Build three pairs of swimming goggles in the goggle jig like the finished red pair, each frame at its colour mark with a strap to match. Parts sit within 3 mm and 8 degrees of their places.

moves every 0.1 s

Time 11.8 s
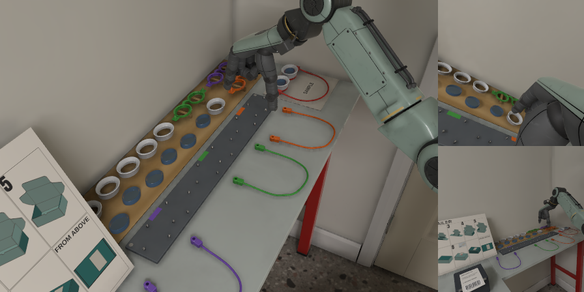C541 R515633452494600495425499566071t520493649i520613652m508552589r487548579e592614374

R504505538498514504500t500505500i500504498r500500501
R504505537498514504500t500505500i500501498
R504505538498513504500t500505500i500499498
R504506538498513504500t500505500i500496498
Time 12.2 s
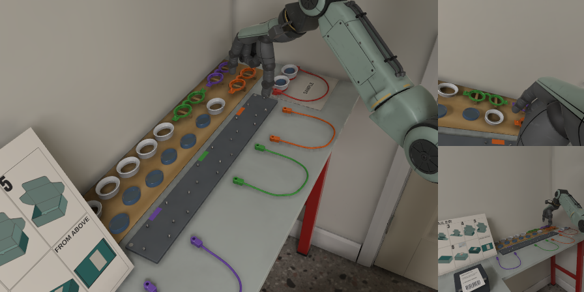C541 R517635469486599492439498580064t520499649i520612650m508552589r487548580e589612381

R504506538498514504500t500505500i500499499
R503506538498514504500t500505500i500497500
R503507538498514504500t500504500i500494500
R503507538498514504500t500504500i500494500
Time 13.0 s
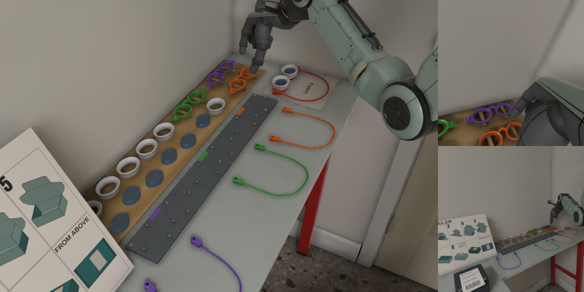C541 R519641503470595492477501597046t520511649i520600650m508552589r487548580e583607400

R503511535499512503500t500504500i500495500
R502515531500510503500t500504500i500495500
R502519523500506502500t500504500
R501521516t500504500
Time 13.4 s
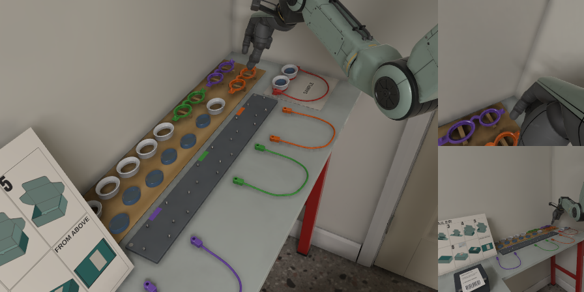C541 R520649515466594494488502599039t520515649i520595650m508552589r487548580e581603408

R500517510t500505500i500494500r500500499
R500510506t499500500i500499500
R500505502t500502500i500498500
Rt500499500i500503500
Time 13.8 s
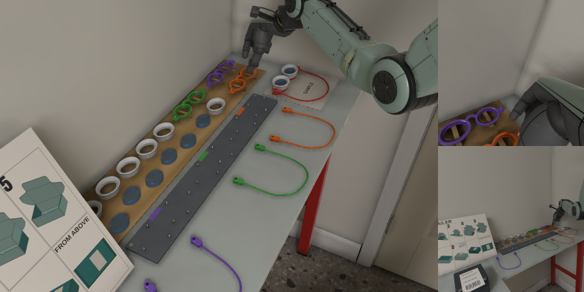C541 R520653518466594494488502599035t519518649i520592650m508552589r487548579e580601411

Rt500501500
hold
R500501500
R500502500500499501500
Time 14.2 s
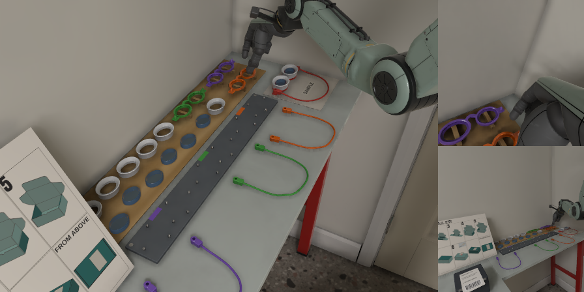C541 R520653518466594495488501599036t519518649i520594650m508552589r487548579e580601410

R501504500500498502500
R502506500499497503500
R502508499499496504500
R502509500499496504500
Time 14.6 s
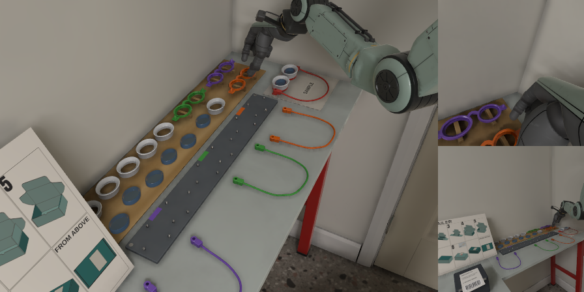C541 R520656518462592492483502598036t519518649i520594650m508552589r487548579e581601411

R503509500499497503500
R502508501500498502500
R500507501
R500505500
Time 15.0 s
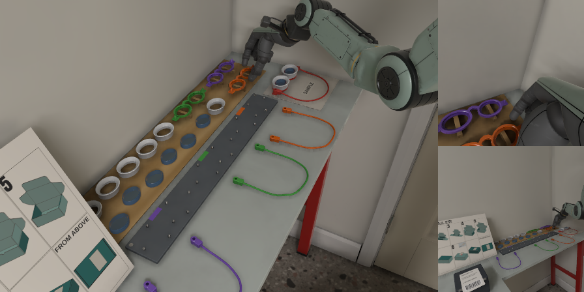C541 R521660518460591490480502598036t519518649i520594650m508552589r487548579e582601412

R500503500
hold
hold
R500501500t500501500i500498500
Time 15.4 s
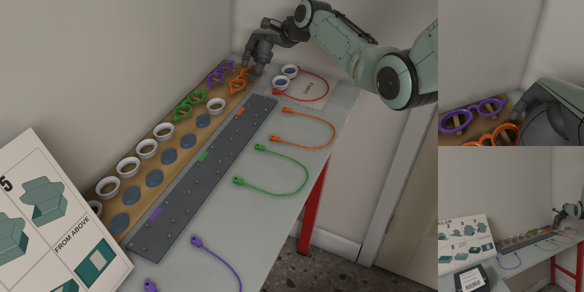C541 R521660518460591490480502598036t519518649i520594650m508552589r487548579e582601412

Rt500503500i500497500
Rt500508499i500492499m500500498r500500498
Rt500502500i500498500m500500501r500500501
Rt500504500i500497500r500500501
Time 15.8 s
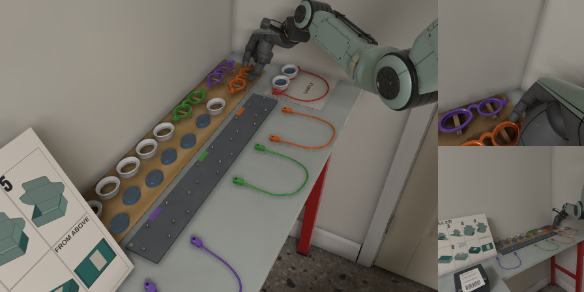C541 R521660518460591490480502598029t519523648i520589650m508552589r487548579e582601412

Rt500503500i500497500
hold
Rt500499500i499500500
Rt500505499i500496499m500501499r500500499
Rt501511498i501490498m500500496r500500496
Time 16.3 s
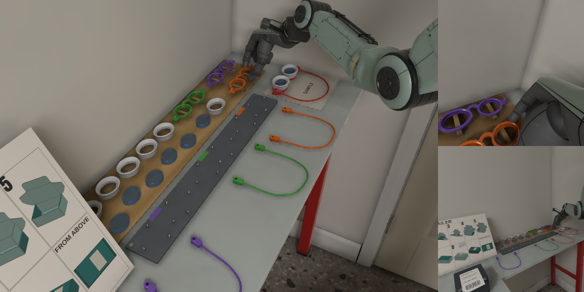C541 R521660518460591490480502598027t519524649i520589650m508552590r487548580e582601412

Rt501515497i502485497
Rm500500496r500500496
Rt501514498i502486498m500500496r500500497
Rm500500496r500500497
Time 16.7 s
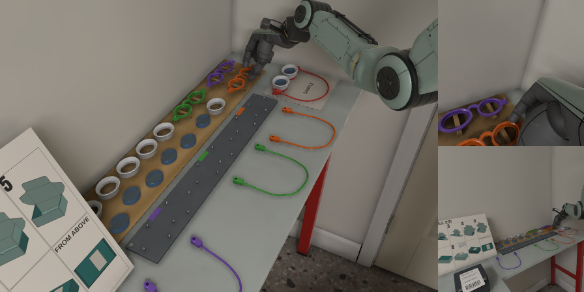C541 R521660518460591490480502598024t520526648i520586649m508552585r487548575e582601412

Rm500500496r500501497
Rm500500496r500501497
hold
R500494499m500500496r500501497
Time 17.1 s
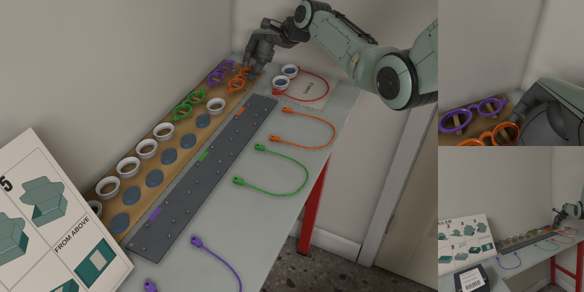C541 R521660518460591490480502598024t520526649i520586650m508552579r487549571e582601412

R500487498
R500483493
R501484486t500513497i501489498m500502499r500501498
R503490478m500502499
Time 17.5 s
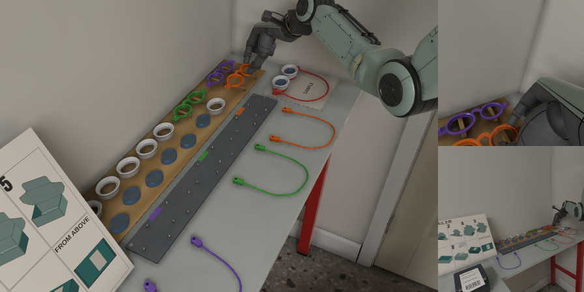C541 R521655516460591491480502598016t520531648i521580649m508552577r486550569e583603409

R503496471500499500500t501513497r500501499
R502499468t501514497i502488497
R502500468t501507499i501494499
R500500501500500500500t499490503i499509503m500498514r500497512
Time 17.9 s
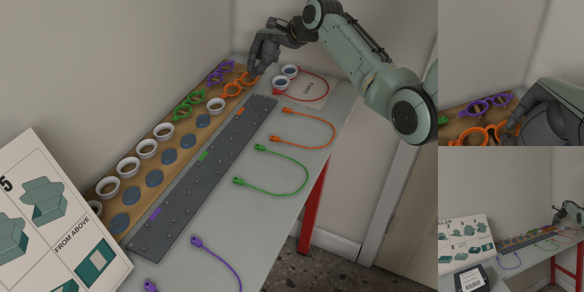C541 R523653501460591491480501598000t521545645i522569647m508554576r486551568e587609396

Rt499492504i499507504
Rt499496503i499504503
Rt500503501
Rt500507500i500494500
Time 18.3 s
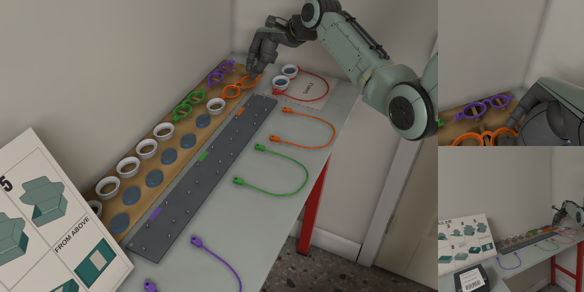C541 R522653505460591491480501598005t520539649i521574651m508552590r486548579e586607400

Rt500506500i501494500
Rt500505500i501494500
Rt500505500i501494500
Rt499500500i500497500
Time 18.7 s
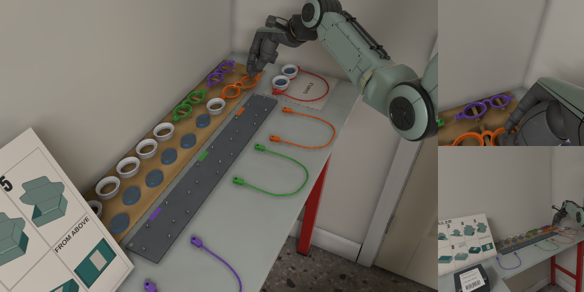C541 R522653505460591491480501598000t520545649i522568651m508552590r486548579e586607400

R499500499500502500500t499494500i499505500
R498501498500506500500t499497500i499504500
R498502498500510500500t500498500i500503500
R497502497501514500500i500499500
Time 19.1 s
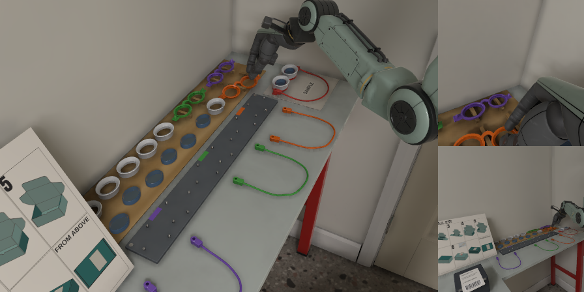C541 R522653505459591494489501599000t519543649i521570651m508552590r486548579e585608398

R495501496501516500500t501497500i500503500
R495502495500516500500t501500500i500501500
R496503496500515500500t500497500i500503500
R496503496501515500500t500501500i500499500
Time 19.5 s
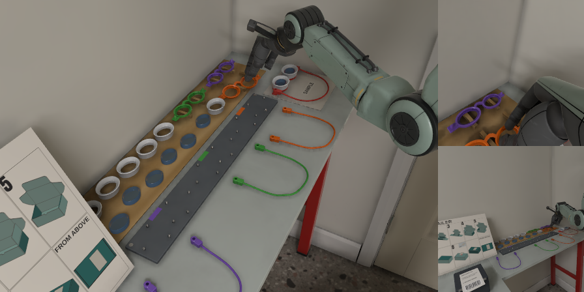C541 R520654503459591505513501599001t520542649i522572651m508552590r486548579e584609393

R496502496501516500500t500497500i500503500
R496502496500516500500t500501500i500500499
R496503496500515500500t500497500i500503500
R495503496500515500500t500500499i499500500
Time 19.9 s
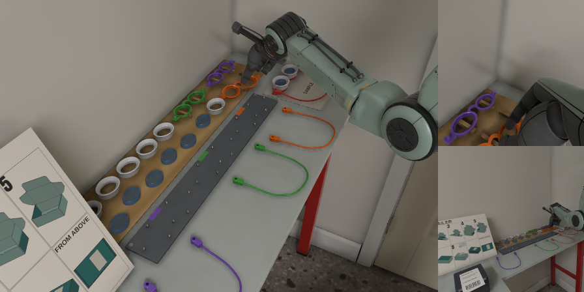C541 R519655502461591515536500593003t520540649i522573650m508552590r486548579e581609391

R495503496500516500500t500496500i499503500
R496502496500516499500t500499500i499500500
R495502496501516499500t500496500i500503500
R495503496500516500500t500499500i500501500
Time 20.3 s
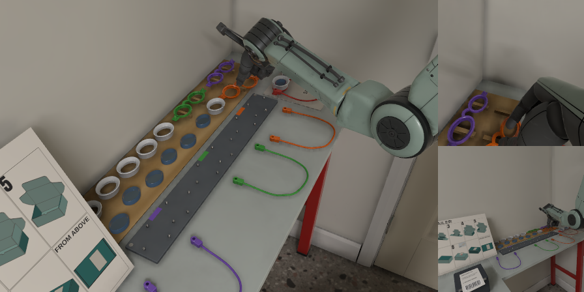C541 R517656501465591524556500583006t520538649i521574650m508552590r486548579e576608392

R495503497500514500500t500496500i500504500
R496501498500511500500t500494500i499506500
R497501498500508500500t500493500i499507500
R498500499500505500500
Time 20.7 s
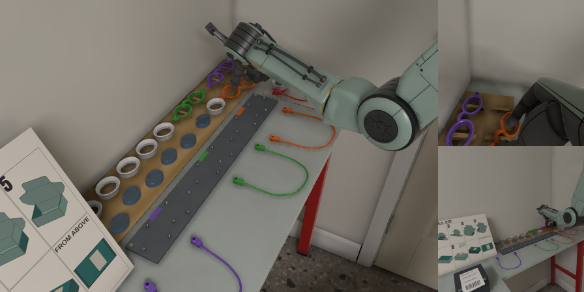C541 R516657500471590531572499570015t519532649i520580650m508552590r486548579e571606394

R499501498500503500500t500498500
hold
hold
hold
R501501501
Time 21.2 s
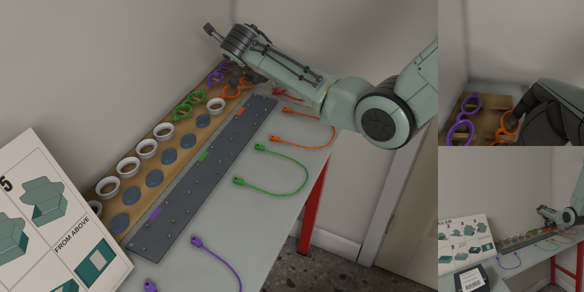C541 R515657499472590532574499568019t519530649i520582650m508552590r486548579e570606394

R500502501
R500503501
R500504501
R501504501499500500500
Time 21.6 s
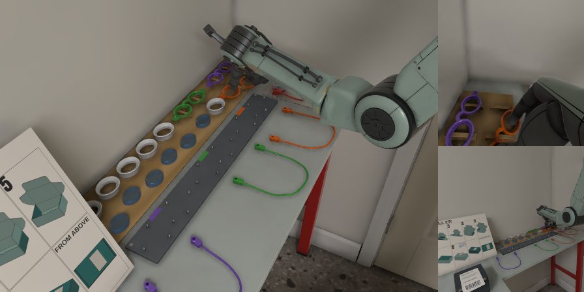C541 R516658500472590532574499568019t519530649i520582650m508552590r486548579e570605395

R500504501
R500504501
R499505501
R499504501
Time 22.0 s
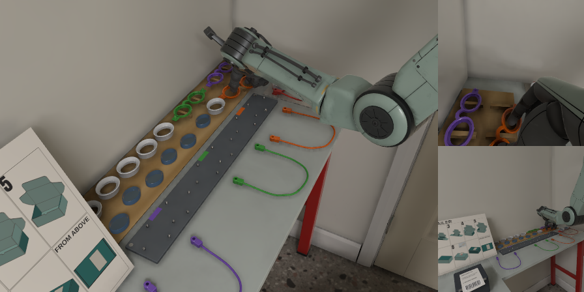C541 R516661500472591531574500568019t519530649i520582650m508552590r486548579e570605396

R500503501
R500502500
R500502500
hold
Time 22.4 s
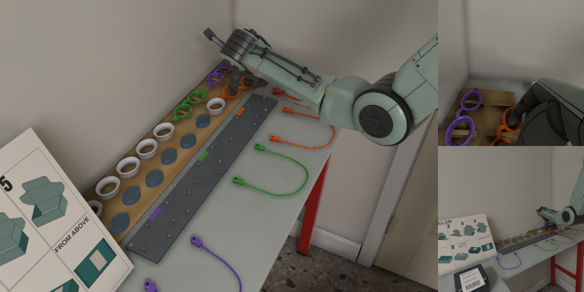C541 R515661501471591531574500568018t520530649i520582650m508552590r486548579e569605396

hold
Rt500501500i500498500
R500502500t500505499i500495499m500500499r500500499
Rt501508498i501492498m500499496r500500496
Rt500511498i501490498
Rm500500496r500500496
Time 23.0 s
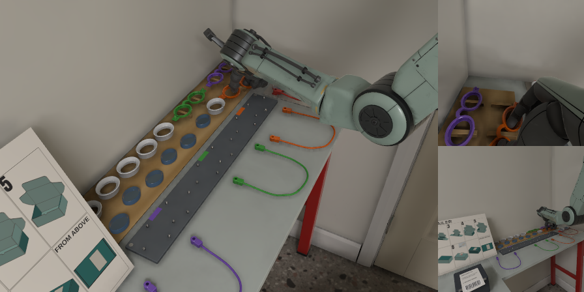C541 R515662501471591531574500568010t520535647i521576649m508552587r487548576e569605396

Rt499502500i500499500m500500496r500500497
Rt500503500i500498500m500500496r500500497
Rm500500497r500501497
Ri501497499m500501498
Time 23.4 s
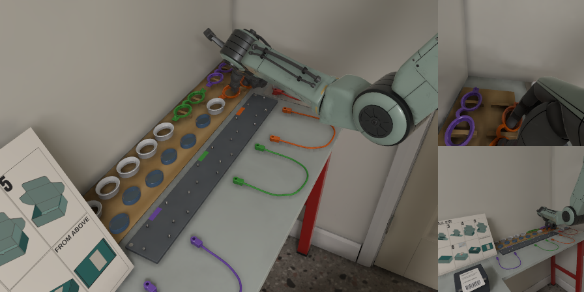C541 R515662501471591531574500568009t520535648i521576649m508552582r487548573e569605396

Rt500505499i501496499r500501499
hold
R500501500
R500500500
R500499500i500496499
R500498500
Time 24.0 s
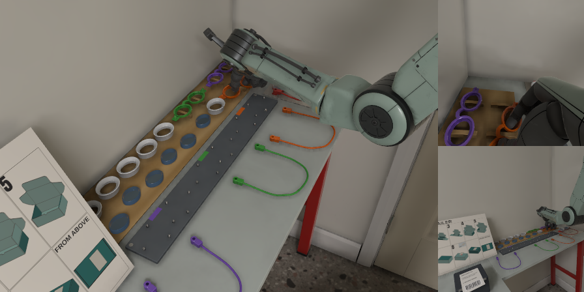C541 R515661501471591531574500568008t520537648i521575649m508553581r486550572e570605396

R500497500t500503500m500500499
R500497501t500501500i500499500
R500497501
R499497500t500501500
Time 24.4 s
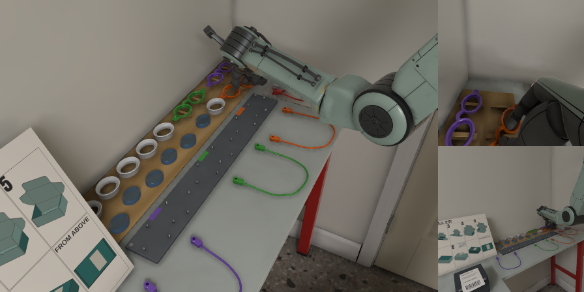C541 R516660501471591531574500568005t520539648i521573649m508553580r486550572e570605396

R500498500t500502500i500498500
R500499500t499499501i499502501m499500510r500499508
Rt499501501i500499501
Rt499502501i500498501
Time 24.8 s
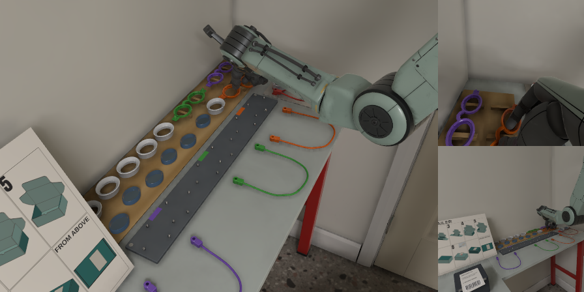C541 R515660501471591531574500568005t520539649i521573650m508552589r487548579e570605396

Rt500504500i501496500
Rt500505500i501495500
Rt500505500i501495500
Rt500496500i499504500
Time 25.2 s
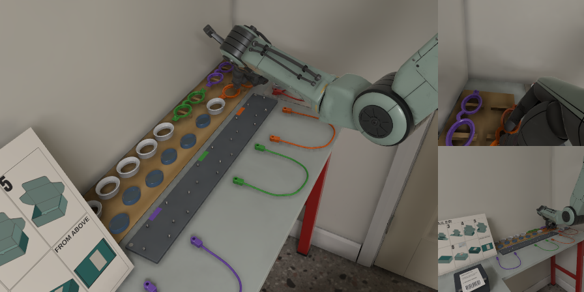C541 R515659501471591531574500568000t519543649i522569651m507553590r487549579e570605396

R500501500t500493499i499507499
R500501500500499499500t500496499i499503499
R500500499t500497500i499503500
R500500499499499498500t500498500i499502500
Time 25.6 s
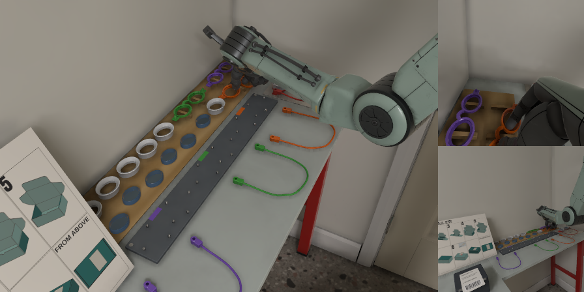C541 R515660500472591531573499568007t519538648i521574650m507553590r487549579e570605396

R500501500498499497500t500494500i499506500
R499502501496500495500t500493500i499507500
R499504502495499494500
R498502503494498494500
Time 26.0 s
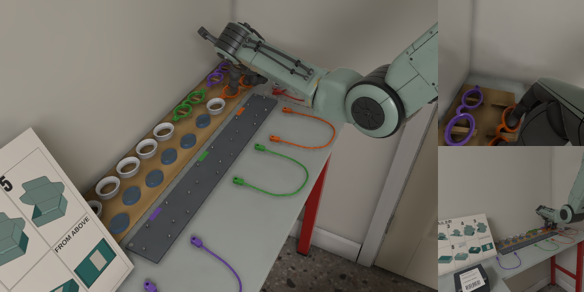C541 R515661501479595525572498570016t519531648i520581650m507553590r487549579e567603399

R499501502494495494500
R498500501495493495500
R499501501495492495500
R499500501494492495500
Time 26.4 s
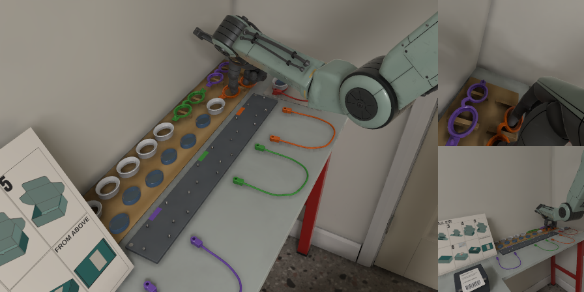C541 R515661501485598515564498577017t520531648i520581650m507553590r487549579e565601402

R499500502494492495500
R499501502495492495500
R499501502495492495500
R499501501495493495500
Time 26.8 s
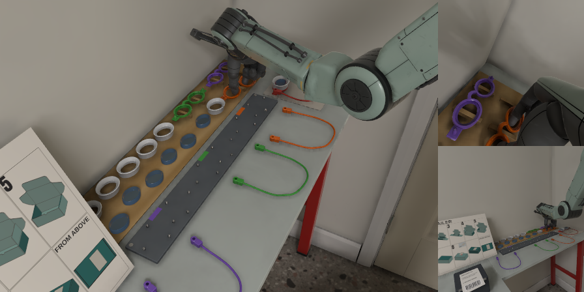C541 R515662501491599506555500584017t520531648i520581650m507553590r487549579e563599405

R499500501496494496500
R499500500498495497500
R499500500498497498500
R500500500499498499500i500501500
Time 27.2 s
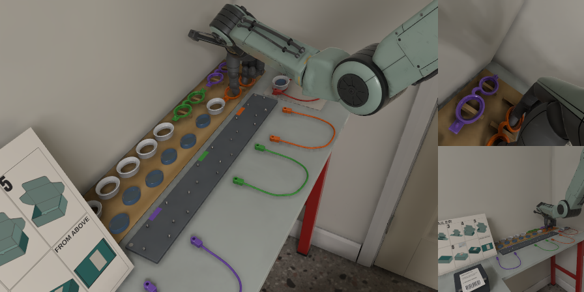C541 R515662501496600500549502587017t520531648i520581650m507553590r487549579e562598407

hold
hold
hold
R500501500501502499500
R500502500502504498500t500504499i500497499m500500498r500500499
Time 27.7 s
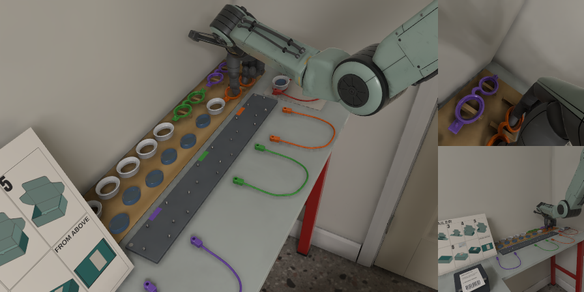C541 R515662501496600501549501587018t519530648i520581650m507553590r487549579e562598407

R500502500502503499500t501508499i501493499m500499496r500500496
hold
Rm500500496r500500496
Rt500505499i500496499m500500496r500500497
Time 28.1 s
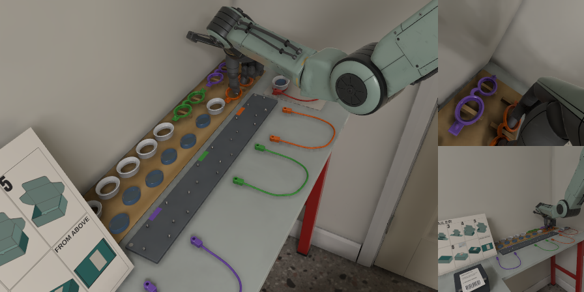C541 R515662501497600503551499586011t519534648i521576649m508552587r487549576e561597406

Rt500506499r500500497
Ri500496499m500500496r500501497
Rm500500496r500501497
Rr500501497
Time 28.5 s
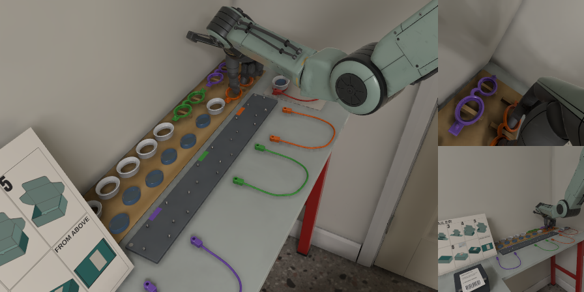C541 R514662501497600503551499586010t519535648i521576649m508552582r487549572e561597407

Rt501506499i501496499m500500496r500501497
R500501500t500505499m500501497r500501498
R500500500m500501499
R501499501
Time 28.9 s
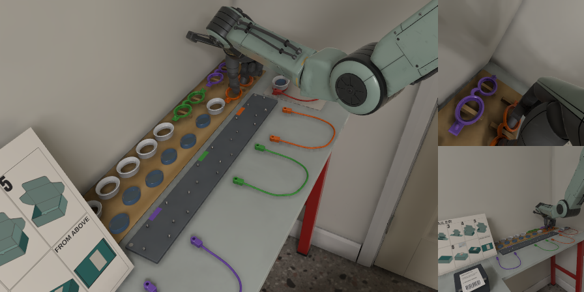C541 R514662501497600503551499586010t519535648i521576649m508553577r486551569e561597406

R501497501r500500501
R500496500
R500496500
R500497500t501503500i500498500m500500501
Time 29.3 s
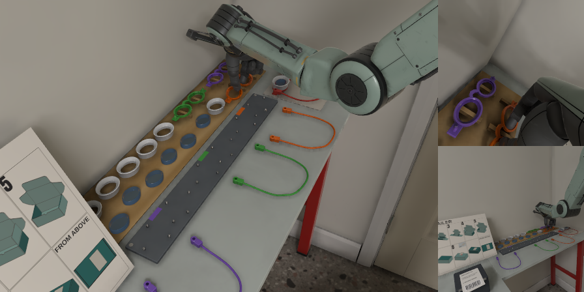C541 R515660502497600503551499586005t519539647i522573648m508553578r486551570e561597406

R500498500
R500499500t501502500i500499500m500500499r500500499
R500500500t500498501i499503501m500499511r500498510
Rt499501501i499501501
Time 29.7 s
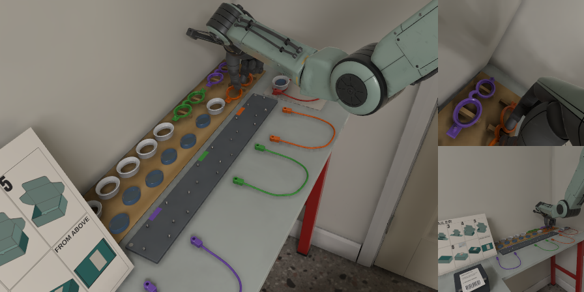C541 R515660502497600503551499586003t520540648i522573649m508553580r487550571e561597406

hold
Rt500503501i500498501
Rt500504500i500497500
Rt500502500i500496500
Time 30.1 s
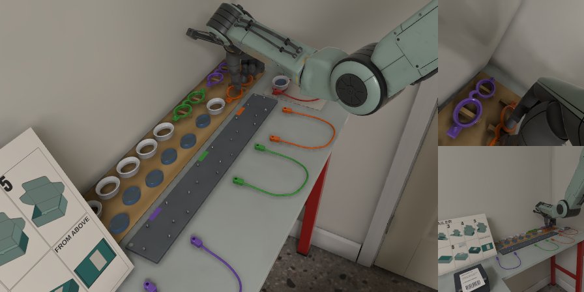C541 R515660502497600503551499586002t519542649i521573650m508552589r487549579e561597406

Rt500498500i500499500
R500497500t500494500i499504500
R500494500t500497500i500501500
R500492500500498500500t500496500i499503500
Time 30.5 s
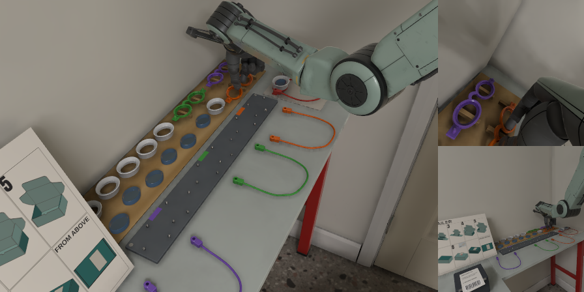C541 R515658502497600503551499586006t519538649i521574650m508552589r487549579e561597406

R500491500501495500500t500500499i500501500
R501493501502490500500t500496500i499504500
R502497502502486500500t501500500i500501500
R503499502503484500500t500497500i499503500
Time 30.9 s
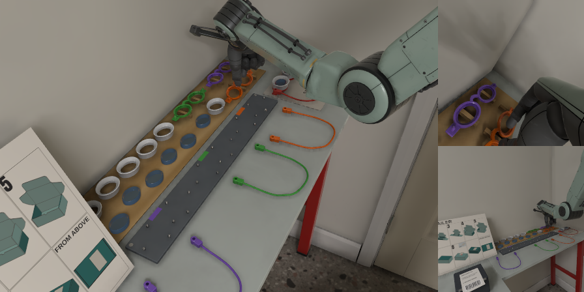C541 R515655502497600505538497592009t519536649i521576650m508552589r486549579e565600403

R503500502503484500500t500499500i500501500
R502500502503484500500t500496500i500504500
R502500503503483500500t500499500i500501500
R502500502503483500500t500496500i499504500
